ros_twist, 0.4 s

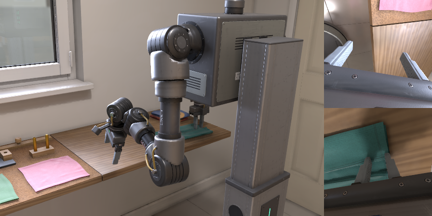R 537 -383 18, 0 0 -100, -5 -100 0, 30. L 375 279 112, 37 -4 -93, 89 -25 37, 107. Base. Camera -706 937 697, 73 -61 -31, -64 -77 3

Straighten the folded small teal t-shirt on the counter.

right_twist: {linear: {x: -0.001, y: 0.006, z: -0.006}, angular: {x: 0.00, y: 0.00, z: 0.00}}
right_gripper: {position: 0.024}
left_twist: {linear: {x: 0.000, y: 0.000, z: 0.000}, angular: {x: 0.00, y: 0.00, z: 0.00}}
left_gripper: {position: 0.107}
cmd_vel: {linear: {x: 0.000, y: 0.000}, angular: {z: 0.000}}
